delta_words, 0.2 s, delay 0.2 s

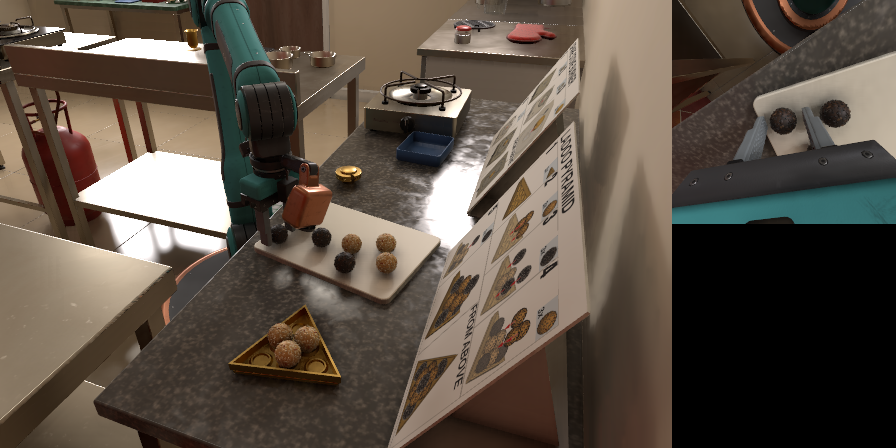R -112 493 770, 0 100 0, 63 -1 77, 50. Camera 528, -1 53 85, 100 2 0

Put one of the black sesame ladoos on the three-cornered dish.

R away 1 tipaway 0 close 8
